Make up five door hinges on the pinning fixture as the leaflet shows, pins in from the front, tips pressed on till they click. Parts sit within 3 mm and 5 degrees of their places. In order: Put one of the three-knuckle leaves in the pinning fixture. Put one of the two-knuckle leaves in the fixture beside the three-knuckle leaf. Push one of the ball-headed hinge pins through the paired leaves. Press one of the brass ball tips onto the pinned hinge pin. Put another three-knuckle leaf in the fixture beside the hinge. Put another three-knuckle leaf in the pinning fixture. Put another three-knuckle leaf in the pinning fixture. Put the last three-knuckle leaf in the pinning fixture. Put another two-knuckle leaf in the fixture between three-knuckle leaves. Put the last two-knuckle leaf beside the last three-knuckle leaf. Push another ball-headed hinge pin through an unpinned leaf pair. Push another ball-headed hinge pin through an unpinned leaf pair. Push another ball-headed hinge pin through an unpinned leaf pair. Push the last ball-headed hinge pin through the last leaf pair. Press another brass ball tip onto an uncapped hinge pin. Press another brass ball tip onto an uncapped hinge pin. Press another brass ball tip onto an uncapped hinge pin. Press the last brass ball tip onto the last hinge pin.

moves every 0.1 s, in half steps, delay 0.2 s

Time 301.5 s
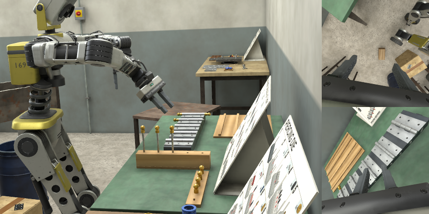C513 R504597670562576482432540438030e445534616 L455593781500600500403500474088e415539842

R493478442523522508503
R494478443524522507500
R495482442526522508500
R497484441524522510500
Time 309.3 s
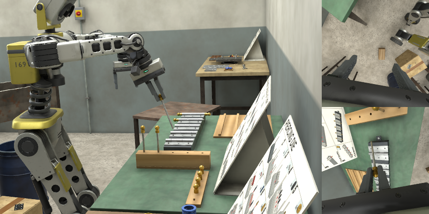C513 R496578631541591506409541505013e413530591 L455593781500600500403500474088e415538842

R488514544477478492500
R486524540477478492500
R486528537477478492500
R488528535477478492500
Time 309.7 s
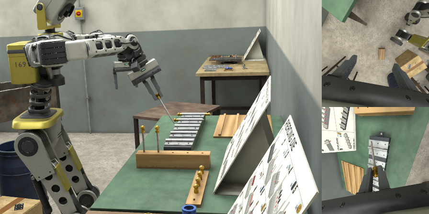C513 R494580641546589496413545482013e417530593 L455593781500600500403500474088e415538842

R488528535476478493500
R488532535476480493500
R489530537477480492500e534500520
R488530538477478492500 Le500506500
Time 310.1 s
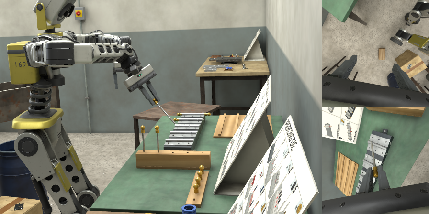C513 R491587649553584489420545460013e423532596 L455593781500600500403500474088e415538842

R488530538477478492500e537508525
R489530537476480493500
R490526538476478493500
R488530538477478492500
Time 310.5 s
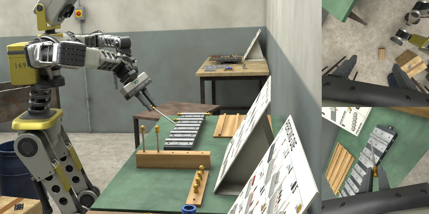C513 R489593658560578484431540440013e432533602 L455593781500600500403500474088e415538842

R488530538477478492500
R486528537477480492500
R488528538477480492500
R488528538476478493500
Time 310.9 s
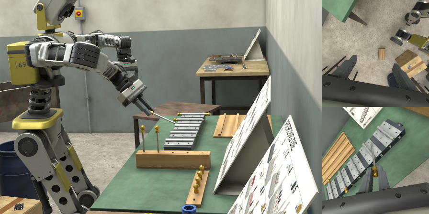C513 R486600666568571481445532423013e441537611 L455593781500600500403500474088e415538842

R489528537476478493500
R488528538477480492500
R488530541477478492500
R489532545477478492500e532524568
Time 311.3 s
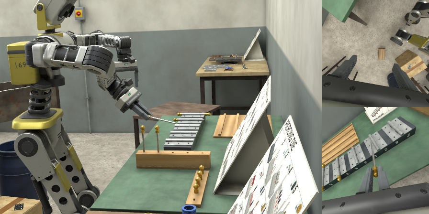C513 R484606674575563480460519410013e449542622 L455593781500600500403500474088e415538842

R488538550479482493500
R488540552483484494500
R490534544487488496500
R492524531491492497500
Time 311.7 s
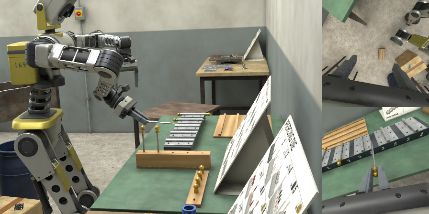C513 R481614685581556482475505403013e455549637 L455593781500600500403500474088e415538842

R494512517496496499500
hold
hold
hold
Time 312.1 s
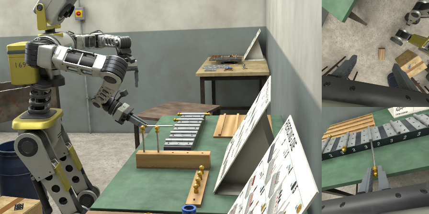C513 R479618691583553483480500402013e456552642 L455593781500600500403500474088e415538842

R500500500
R501500499
R504500499
R507500499499500499500
R508502500
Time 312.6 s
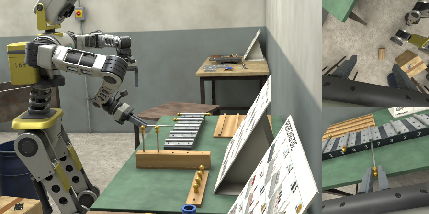C513 R480618691583553483480501402013e456552642 L455593781500600500403500474088e415538842

R508502500
R508500497
R510498496
R511500497
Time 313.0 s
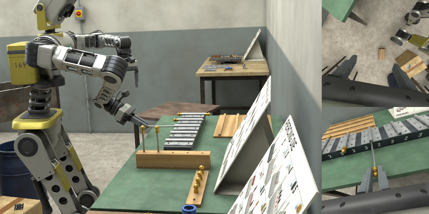C513 R482618690583552483480500402013e456552642 L455593781500600500403500474088e415538842

R511500497
R510500499
R510500499
R510500499
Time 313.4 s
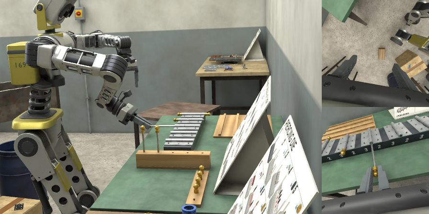C513 R484619690583552483480500402013e456551641 L455593781500600500403500474088e415538842

R510500499
R511500497
R511500497
R513498499
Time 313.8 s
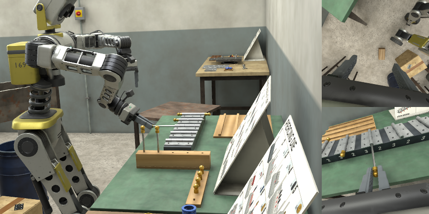C513 R486619689583553483480500402013e456550640 L455593781500600500403500474088e415538842

R513498499
R510500499
R510500499
R511500497
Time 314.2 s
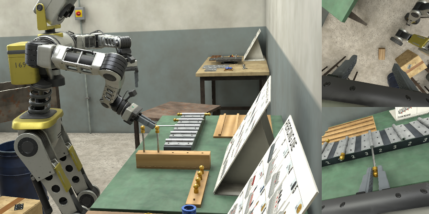C513 R489618689583553483480500402013e456549640 L455593781500600500403500474088e415538842

R511500497
R511500497
R511500497
R511500497
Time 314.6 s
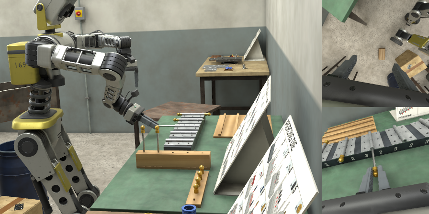C513 R491619688583553483480500402013e456549639 L455593781500600500403500474088e415538842

R510500499
R510500499
R511500500
R513498499
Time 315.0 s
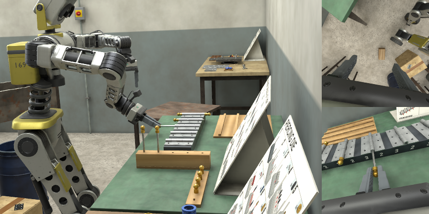C513 R494618688583553483480500402013e456548639 L455593781500600500403500474088e415538842

R511500497
R510500496
R510500496
R511500497
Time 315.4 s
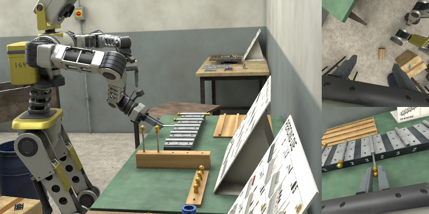C513 R496618687583553483480500402013e456548638 L455593781500600500403500474088e415538842

R511498497
R511498497
R511500497e496506493
R511500497e494512489 Le500504500
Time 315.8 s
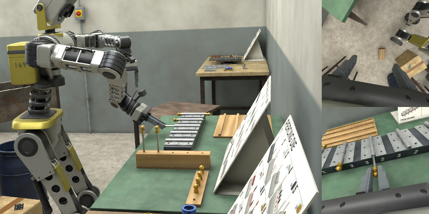C513 R499618687583553483480500402013e456547638 L455593781500600500403500474088e415538842

R510500499e496510490
R510500499e499504496
R510500499
R510500499
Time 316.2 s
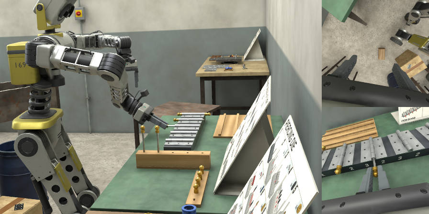C513 R502618686583553483480500402013e455549636 L455593781500600500403500474088e415539842

R511500497
R511500497
R511500497
R510500499
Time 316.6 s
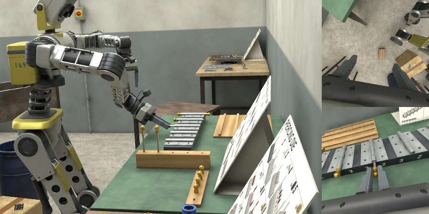C513 R504618686583553483480500402013e455548636 L455593781500600500403500474088e415539842

R510500499
R510500499
R510500499
R508500500
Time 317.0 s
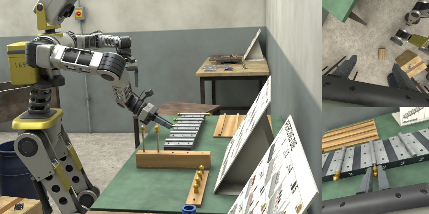C513 R506618685583553483480500402013e455548636 L455593781500600500403500474088e415539842

R507500499
R507500499
R506500497
R504500499
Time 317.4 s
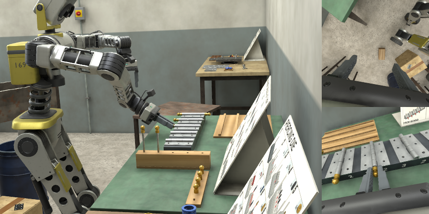C513 R508618685583553483480500402013e455548636 L455593781500600500403500474088e415539842

R504500499
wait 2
R501500499501500499514
R500500500
R500500500500500500500
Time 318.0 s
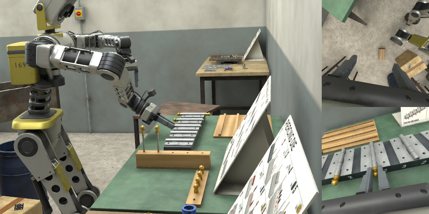C513 R508618685583553483480500402013e455548635 L455593781500600500403500474088e415539842

hold
R499500501
hold
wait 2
R486482500
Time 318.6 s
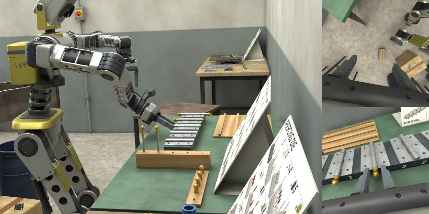C513 R508618685583553483480500402027e455548635 L455593781500600500403500474088e415539842

R475464500501502501500
R473456487507508504500
R477460472514512506500
R483470458520518508500
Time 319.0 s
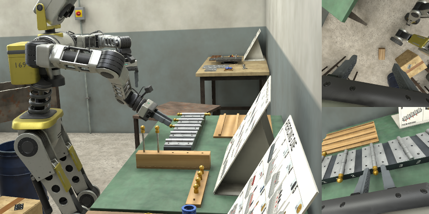C513 R503612684582554483478503403027e454544632 L455593781500600500403500474088e415539842

R488476452523520511504
R491480452524520513500e471474446
R491478449523520511500
R491476449523522511500
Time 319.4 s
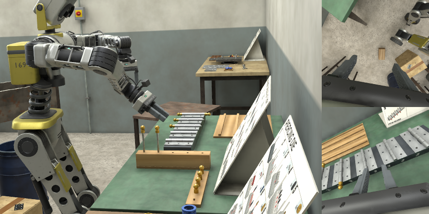C513 R500606674575563481464516408031e448540620 L455593781500600500403500474088e415539842

R491478452524522513500
R491478452523520514500
R491478452521520513500
R491480452523520511500
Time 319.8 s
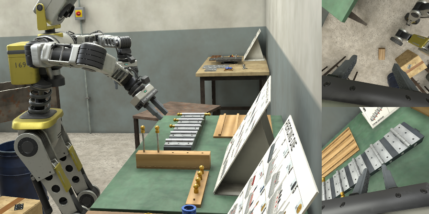C513 R498600662564574483446529421031e439536609 L455593781500600500403500474088e415539842

R493480453523520511500
R491482452523520511500
R493480451523520511504
R493478451524522513500
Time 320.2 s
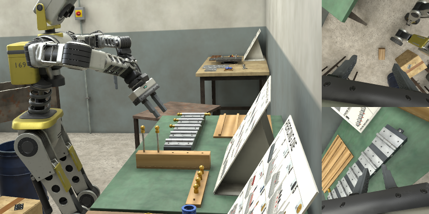C513 R496596651555582487432536436031e429534600 L455593781500600500403500474088e415539842

R491478452524522513500
R491478455523520511500
R491480455523520511500
R493486453523520511500
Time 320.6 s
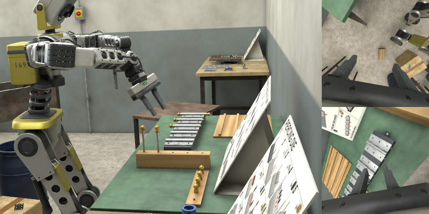C513 R494592642547588494421539453035e419533594 L455593781500600500403500474088e415539842

R495492453523520511500
R495496453523520511503
R495498453524520513500
R497498452524520513495
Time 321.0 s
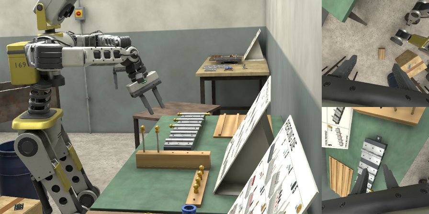C513 R493589631538592505411538476038e411533591 L455593781500600500403500474088e415539842

R498496453523522511500
R498496453523522511500e484496496
R497496452523520511500
R498496453523520511500
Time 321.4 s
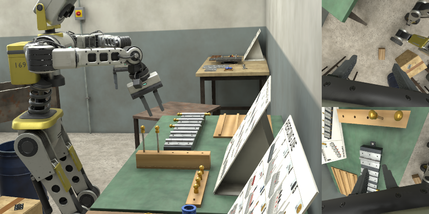C513 R492589621532593515406533495033e407533589 L455593781500600500403500474088e415538842

R498498453521520513500
R498496453523520511500
R498494453524520513500
R500494455524520513500
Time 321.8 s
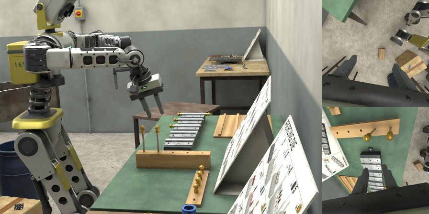C513 R492588611527592527404524515033e405534589 L455593781500600500403500474088e415538842

R498494456523520511500
R498494453523520511500
R497494452523520511500
R498502459520518511500
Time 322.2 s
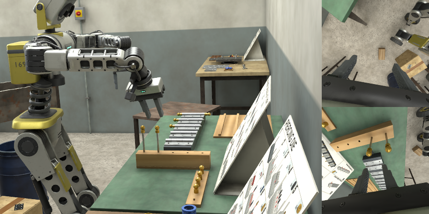C513 R491586601524589539406511533033e406534589 L455593781500600500403500474088e415538842

R500512466516516510500
R500524480509510506500
R500532492
R500522497
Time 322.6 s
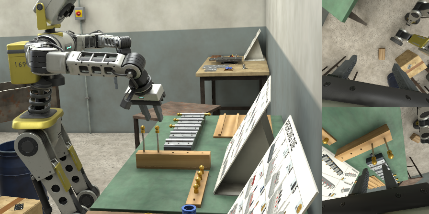C513 R491589593523585547410500544033e410536590 L455593781500600500403500474088e415538842

R500508500500500500500
hold
hold
R501512507500500500503
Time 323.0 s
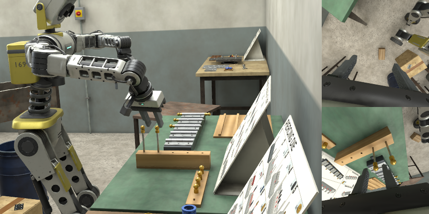C513 R491591593523585548410500544033e410537590 L455593781500600500403500474088e415538842

R506524514500500500496
R506528517
R506526517e504498501
R503516511
